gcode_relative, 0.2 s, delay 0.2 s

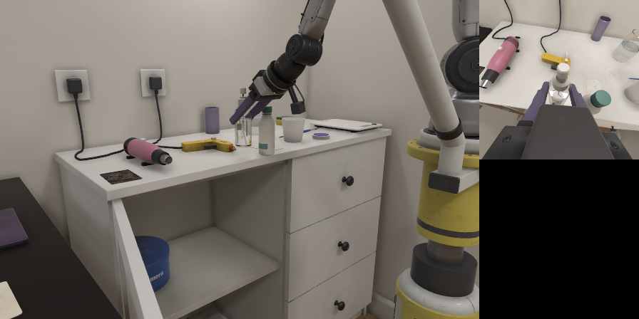R 441 153 467, 77 5 -64, 7 -100 0, 41. Camera -240 711 583, 75 -61 -24, -63 -78 -1

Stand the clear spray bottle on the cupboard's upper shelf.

G91 G1 X-31.0 Y-4.4 Z11.7 A0.0 B0.0 C6.0 S1.5
